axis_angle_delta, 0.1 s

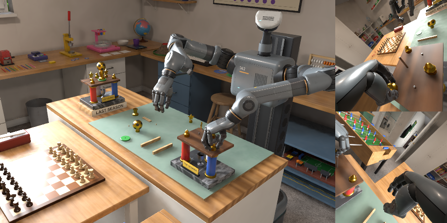R 655 -110 252, 0 0 -100, 97 25 0, 30, tips 17 24 124, 26 70 124, 6 70 124, -13 40 67. L 647 174 176, 3 -1 -100, -77 64 -2, 17, tips 17 -27 123, 25 -62 124, 6 -61 125, -13 -41 58. Base. Camera 1520 833 799, -63 -67 -40, -73 68 2

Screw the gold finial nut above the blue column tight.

right position: 0.0 0.0 0.0; rotation: -0.60 0.78 0.15 0.1; gripper: 3.0; thumb: 0.0 0.0 0.0; index: 0.0 0.0 0.0; middle: 0.0 0.0 0.0; ring: 0.0 0.0 0.0
left position: 0.2 0.1 0.1; rotation: 0.00 0.00 -1.00 18.3; gripper: 0.3; thumb: 0.0 -1.7 -0.5; index: -0.1 0.8 -0.2; middle: 0.0 1.0 -0.4; ring: 0.0 -0.1 -0.1
base: 0.0 0.0 0.0
